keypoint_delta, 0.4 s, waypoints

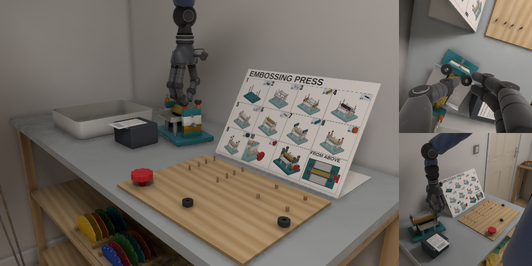R -49 221 1139, 0 100 0, -57 0 -82, 24, tips 0 -24 176, 15 22 178, -15 23 178. Base. Camera 389, 0 29 96, 100 0 0

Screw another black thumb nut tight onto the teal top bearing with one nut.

R499500500467499502534499497t500500500i500499500m500500500 B500500500
